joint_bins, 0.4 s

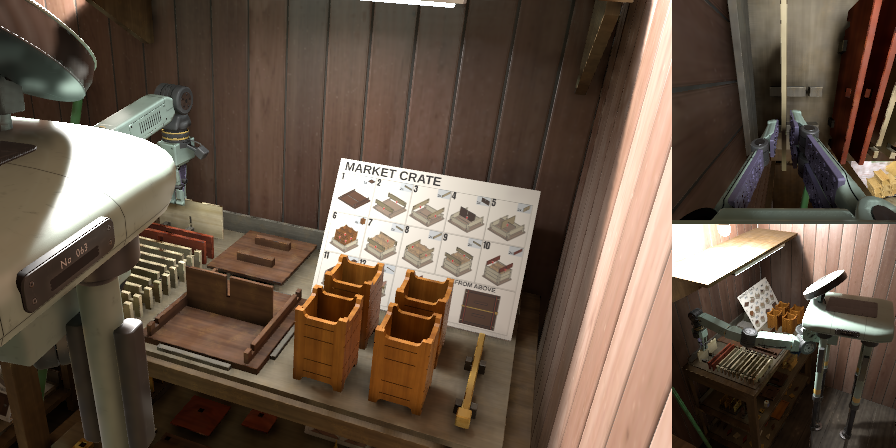R joints -36 106 90 44 79 101 89, 882 150 107, 0 0 -100, -99 15 0, 14. Torso joints 601. Base. Camera -379 -470 663, 90 15 -41, 19 -98 6

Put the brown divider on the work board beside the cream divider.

118 139 120 149 120 136 114 40 128 128 128 128
